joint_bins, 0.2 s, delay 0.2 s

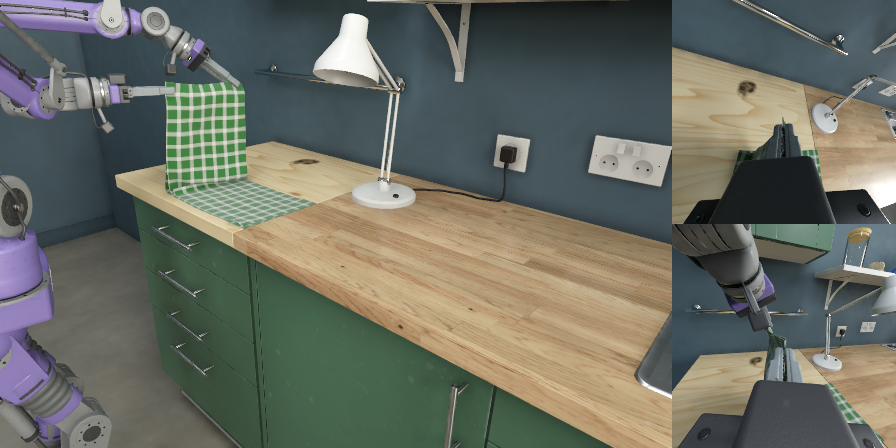R joints -42 -16 120 -94 58 95, 423 -55 278, 96 -28 -3, -28 -96 -2, 3. L joints -19 9 90 10 35 24, 611 -60 277, 69 -36 -63, 0 -87 49, 3. Torso joints 323. Camera -176 -1205 445, 66 64 -39, 70 -72 0

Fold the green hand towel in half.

145 127 134 147 122 140 0 113 142 137 99 136 153 0 128
